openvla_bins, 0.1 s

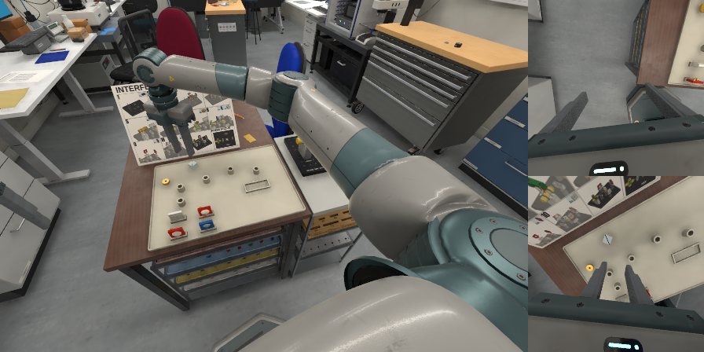R -266 -86 685, 0 67 74, 95 24 -22, 40. L -541 127 424, 0 67 74, 87 -37 34, 128. Camera 1337, 0 -67 -74

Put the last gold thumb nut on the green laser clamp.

118 133 128 128 119 118 80 128 128 128 128 128 128 255
